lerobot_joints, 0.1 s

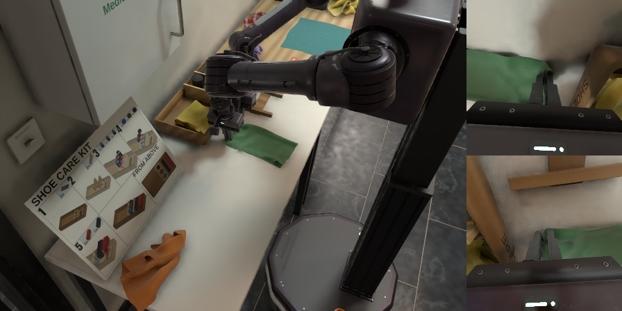R joints 63 29 -100 72 -55 -5 41, 473 -117 775, -4 19 -98, -100 1 5, 9. L joints 75 1 -126 63 -42 8 68, 471 -33 776, -4 -20 -98, 100 0 -4, 4. Torso joints 821. Base. Camera 53 876 1781, 27 -61 -74, -91 -40 0
{"right_j1.pos": 62.7, "right_j2.pos": 28.9, "right_j3.pos": -99.8, "right_j4.pos": 71.8, "right_j5.pos": -54.8, "right_j6.pos": -5.4, "right_j7.pos": 40.5, "right_grip.pos": 8, "left_j1.pos": 75.0, "left_j2.pos": 1.0, "left_j3.pos": -125.8, "left_j4.pos": 62.6, "left_j5.pos": -41.5, "left_j6.pos": 8.1, "left_j7.pos": 68.0, "left_grip.pos": 4, "t1.pos": 821.5, "forward.pos": 0.0, "left.pos": 0.0, "turn_left.pos": 0.0}

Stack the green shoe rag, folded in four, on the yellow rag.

{"right_j1.pos": 62.3, "right_j2.pos": 29.2, "right_j3.pos": -100.1, "right_j4.pos": 72.5, "right_j5.pos": -54.4, "right_j6.pos": -6.2, "right_j7.pos": 40.7, "right_grip.pos": 6, "left_j1.pos": 75.1, "left_j2.pos": 1.1, "left_j3.pos": -125.9, "left_j4.pos": 63.1, "left_j5.pos": -41.5, "left_j6.pos": 7.3, "left_j7.pos": 68.2, "left_grip.pos": 4, "t1.pos": 821.0, "forward.pos": -0.1, "left.pos": 0.1, "turn_left.pos": 0.0}
